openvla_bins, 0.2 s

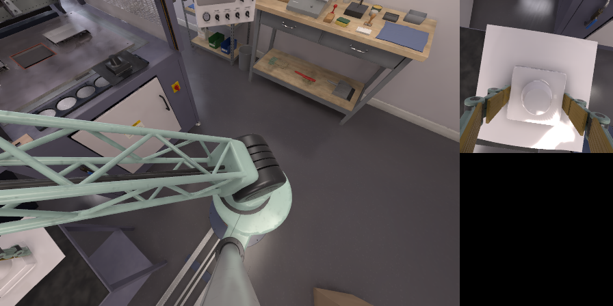R -766 396 516, -8 38 92, 57 -74 36, 115. Base. Camera 1564, 0 -45 -89

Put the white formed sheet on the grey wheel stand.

117 163 118 129 128 131 139 128 128 128
